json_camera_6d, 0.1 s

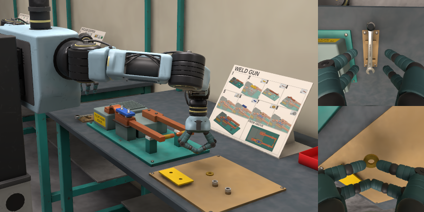R 127 164 1486, -2 99 10, 100 2 -3, 14, tips 19 -15 109, 19 16 109, -19 6 107, -19 -6 107. L -321 -72 2001, 0 95 31, -54 -26 80, 49, tips 19 33 131, 19 -32 131, -19 -32 131, -19 33 131. Base. Camera 611, 1 -96 -27
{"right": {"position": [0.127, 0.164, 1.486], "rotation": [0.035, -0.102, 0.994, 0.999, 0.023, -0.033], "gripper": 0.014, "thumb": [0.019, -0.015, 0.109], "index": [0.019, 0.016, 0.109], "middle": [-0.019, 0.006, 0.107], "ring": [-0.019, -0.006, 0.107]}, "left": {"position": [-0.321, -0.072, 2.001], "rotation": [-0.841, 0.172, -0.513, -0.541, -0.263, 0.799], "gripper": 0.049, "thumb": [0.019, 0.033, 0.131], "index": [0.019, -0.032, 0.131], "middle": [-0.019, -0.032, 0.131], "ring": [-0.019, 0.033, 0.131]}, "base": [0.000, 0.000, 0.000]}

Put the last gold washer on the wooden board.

{"right": {"position": [0.126, 0.206, 1.497], "rotation": [0.034, -0.106, 0.994, 0.999, 0.014, -0.033], "gripper": 0.000, "thumb": [0.019, -0.009, 0.106], "index": [0.019, 0.007, 0.104], "middle": [-0.019, 0.001, 0.104], "ring": [-0.019, -0.001, 0.104]}, "left": {"position": [-0.321, -0.072, 2.002], "rotation": [-0.841, 0.172, -0.513, -0.541, -0.262, 0.799], "gripper": 0.049, "thumb": [0.019, 0.033, 0.131], "index": [0.019, -0.033, 0.131], "middle": [-0.019, -0.033, 0.131], "ring": [-0.019, 0.033, 0.131]}, "base": [0.000, 0.000, 0.000]}
